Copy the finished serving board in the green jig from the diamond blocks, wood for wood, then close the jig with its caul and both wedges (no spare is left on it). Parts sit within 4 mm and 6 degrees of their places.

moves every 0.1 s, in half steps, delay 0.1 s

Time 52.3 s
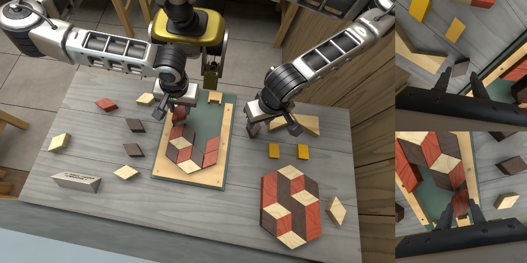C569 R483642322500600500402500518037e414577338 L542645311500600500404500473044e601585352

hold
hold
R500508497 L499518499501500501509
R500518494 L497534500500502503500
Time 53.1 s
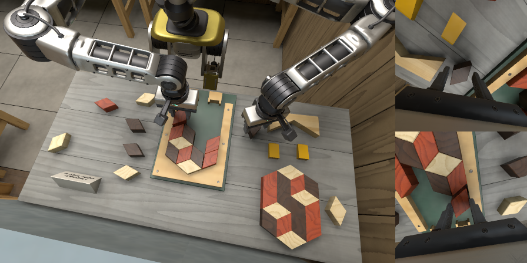C569 R483649321499600500402499519037e414580338 L542653311499600500403499474053e601587352

R493516493 L500508500
R494508494
hold
hold
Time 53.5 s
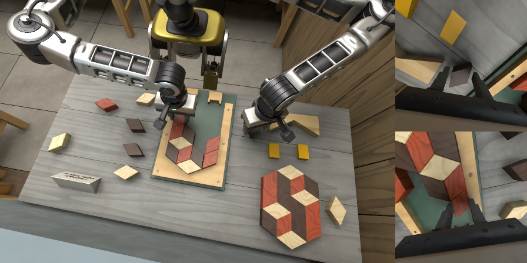C569 R482652320500600500402500519037e414582338 L542655311499600500403499474053e600588352

R500500500500500500510 L500500500500500500460
R500500500500500500507 L500500500500500500460
L500500500500500500460
L500500500500500500490
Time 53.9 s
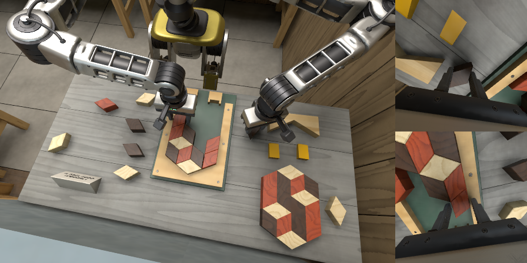C569 R482652320500600500402500519047e413582338 L542655311499600500403499474037e600588352

R500496500 L500498500500500500490
R500474503 L500488500500500500490
R491452506 L500474500
R453450498 L500462500
R413460487 L493454498500498500500
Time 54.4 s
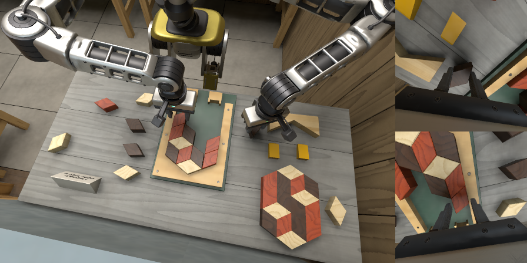C569 R481646321500600500402500519044e412579338 L542652311499600500403499474037e601587352

R384480481500498500500 L476448495501494499500e488482479
R377494480 L459450492501488499500
R374500480500498500500 L444460488500480500500
R373502481 L434474486500472500500
